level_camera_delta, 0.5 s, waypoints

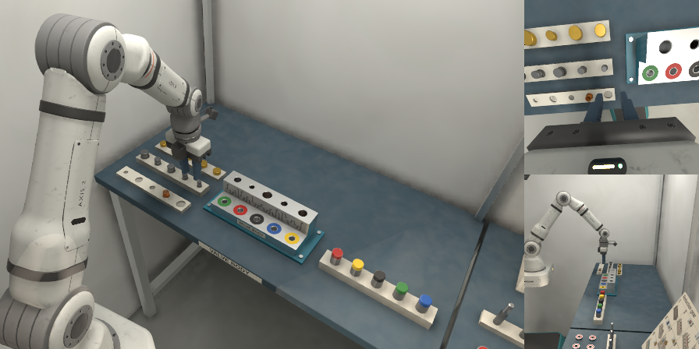R -153 738 813, 1 100 0, 83 0 -56, 31. Base. Camera 850, 3 67 74, 100 -5 0

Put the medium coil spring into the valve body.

R424555508500500501500
